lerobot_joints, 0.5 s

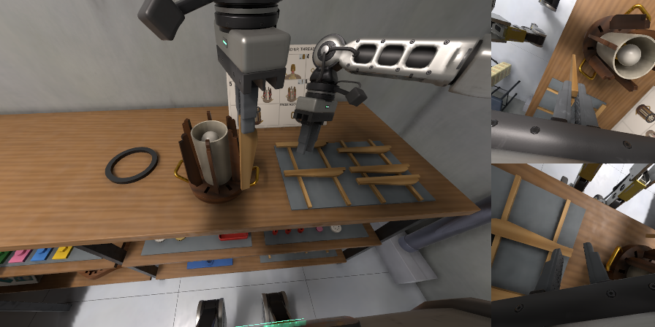R joints 102 41 -105 85 -58 95 7, 425 -192 133, -40 15 -90, -50 79 35, 31. L joints 123 11 -92 96 -58 91 9, 343 -27 277, 0 0 -100, 97 25 0, 7. Torso joints 417. Base. Head -5 48. Camera 119 -7 428, 67 -6 -74, -9 -100 0
{"right_j1.pos": 101.6, "right_j2.pos": 40.9, "right_j3.pos": -105.3, "right_j4.pos": 85.2, "right_j5.pos": -58.1, "right_j6.pos": 94.7, "right_j7.pos": 7.2, "right_grip.pos": 28, "left_j1.pos": 122.5, "left_j2.pos": 10.6, "left_j3.pos": -91.8, "left_j4.pos": 95.8, "left_j5.pos": -58.0, "left_j6.pos": 91.1, "left_j7.pos": 9.5, "left_grip.pos": 6, "t1.pos": 417.0, "forward.pos": 0.0, "left.pos": 0.0, "turn_left.pos": 0.0, "pan.pos": -5.1, "tilt.pos": 47.9}

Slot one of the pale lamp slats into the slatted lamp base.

{"right_j1.pos": 101.9, "right_j2.pos": 41.0, "right_j3.pos": -104.1, "right_j4.pos": 92.2, "right_j5.pos": -67.1, "right_j6.pos": 91.7, "right_j7.pos": -5.4, "right_grip.pos": 28, "left_j1.pos": 119.6, "left_j2.pos": 14.7, "left_j3.pos": -87.9, "left_j4.pos": 101.5, "left_j5.pos": -60.3, "left_j6.pos": 93.1, "left_j7.pos": -8.1, "left_grip.pos": 0, "t1.pos": 417.0, "forward.pos": 0.0, "left.pos": 0.0, "turn_left.pos": 0.0, "pan.pos": -5.0, "tilt.pos": 47.9}
